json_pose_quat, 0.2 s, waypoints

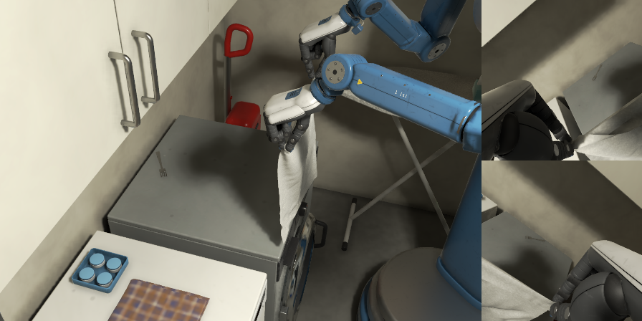R 459 -398 1234, -1 0 -100, 70 -71 -1, 0, tips 21 55 177, 23 73 178, 9 64 89, -14 61 79, -31 60 72. L 718 -139 1229, 0 -1 -100, -70 71 -1, 0, tips 21 -56 177, 23 -74 179, 9 -64 89, -14 -61 79, -31 -60 72. Camera 1300 740 2044, -35 -68 -64, -89 46 0
{"right": {"position": [0.459, -0.398, 1.234], "rotation": [0.003, -0.925, -0.379, 0.004], "gripper": 0.000, "thumb": [0.021, 0.055, 0.177], "index": [0.023, 0.073, 0.178], "middle": [0.009, 0.064, 0.089], "ring": [-0.014, 0.061, 0.079], "little": [-0.031, 0.060, 0.072]}, "left": {"position": [0.718, -0.139, 1.229], "rotation": [0.001, -0.381, 0.925, -0.003], "gripper": 0.000, "thumb": [0.021, -0.056, 0.177], "index": [0.023, -0.074, 0.179], "middle": [0.009, -0.064, 0.089], "ring": [-0.014, -0.061, 0.079], "little": [-0.031, -0.060, 0.072]}}

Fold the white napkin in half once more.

{"right": {"position": [0.459, -0.399, 1.235], "thumb": [0.024, 0.083, 0.165], "index": [0.029, 0.043, 0.165], "ring": [-0.015, 0.060, 0.080], "little": [-0.031, 0.059, 0.072]}, "left": {"gripper": 0.001, "thumb": [0.024, -0.087, 0.165], "index": [0.029, -0.044, 0.166], "ring": [-0.015, -0.060, 0.080]}}
